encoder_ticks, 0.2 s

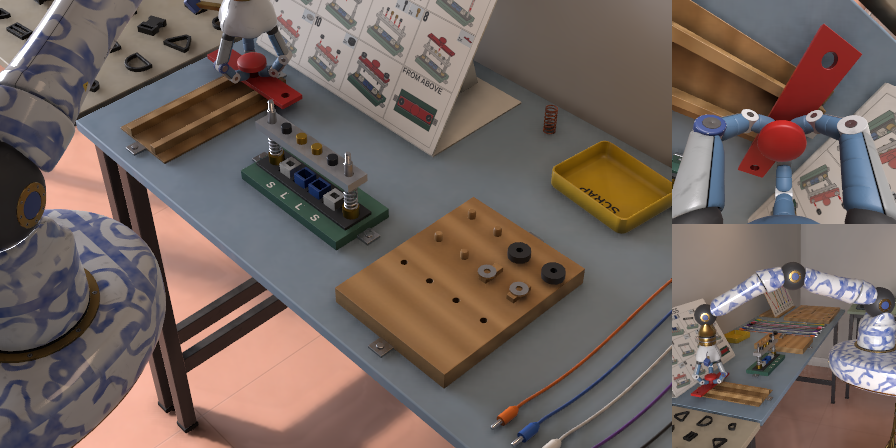R joints -26 66 5 52 -5 61 32, 611 299 26, 1 1 -100, 100 -2 1, 17, tips 0 -18 131, 13 7 132, -14 8 131. Torso joints 533. Base. Camera -204 -871 988, 47 57 -67, 74 -67 -5
1749,2797,2105,2644,1990,2746,2408,17,0,-18,131,13,7,132,-14,8,131,533,0,0,2048

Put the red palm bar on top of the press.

1749,2797,2105,2644,1990,2746,2408,2,0,-7,124,-3,-2,120,2,-1,119,533,0,0,2048
